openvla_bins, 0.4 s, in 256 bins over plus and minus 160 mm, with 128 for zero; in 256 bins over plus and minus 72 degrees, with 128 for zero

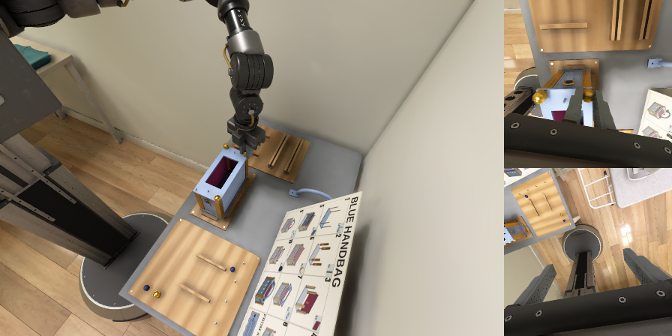R -404 118 174, -2 58 82, -53 68 -50, 110. L -19 -51 752, -2 58 81, 76 54 -36, 17. Camera 735, 2 -57 -82

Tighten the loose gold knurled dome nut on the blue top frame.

128 128 128 128 128 128 255 128 128 127 129 104 93 75
